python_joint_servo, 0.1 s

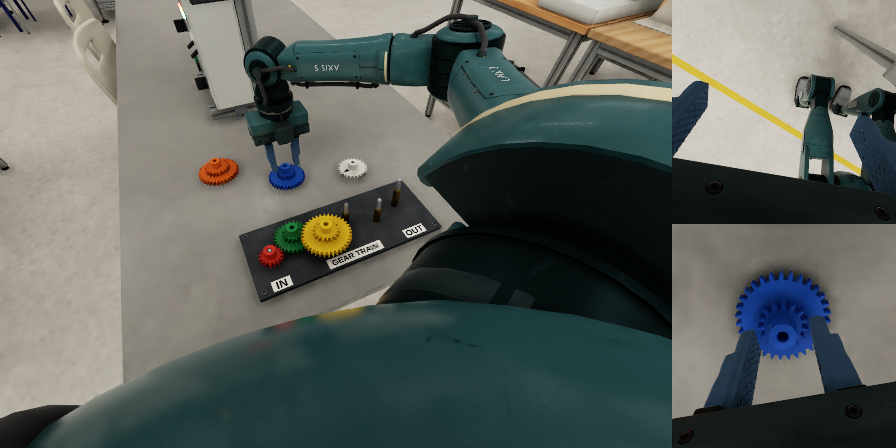R joints 80 56 -89 83 -95 83 -130, 509 -358 47, 0 0 -100, -38 -92 0, 39. L joints -12 125 31 103 127 -95 29, 376 347 338, 0 0 -100, 0 -100 0, 110. Torso joints 304. Base. Head -48 52. Camera 80 -56 475, 42 -46 -78, -74 -68 0
right.servo_j([1.396, 0.983, -1.547, 1.452, -1.652, 1.440, -2.278])
right.gripper.move(0.039)
left.servo_j([-0.214, 2.190, 0.534, 1.804, 2.220, -1.656, 0.499])
left.gripper.move(0.110)
torso.move(0.304)
base.move(0.000, 0.000, 0.000)
head.move(-0.829, 0.900)

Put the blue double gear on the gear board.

right.servo_j([1.389, 0.979, -1.567, 1.445, -1.653, 1.413, -2.278])
left.servo_j([-0.213, 2.191, 0.535, 1.803, 2.221, -1.657, 0.498])
